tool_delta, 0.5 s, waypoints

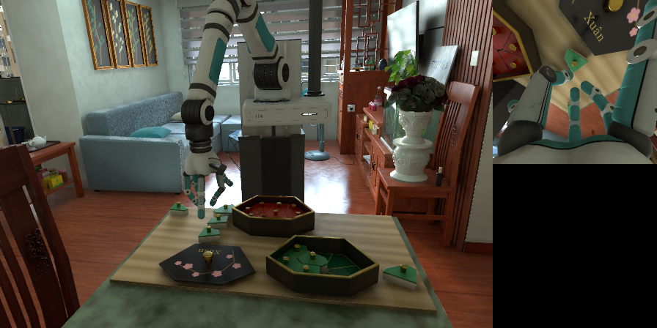R -133 381 855, 0 100 0, -96 0 28, 21, tips 0 -18 147, 113 -37 129, 11 15 147, -11 15 147, -110 -36 132. Base. Camera 514, -1 31 95, 100 5 0

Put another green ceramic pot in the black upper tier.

R499499582500500497501t500500500i499500500m500501500r500500500l497499497 B500500500
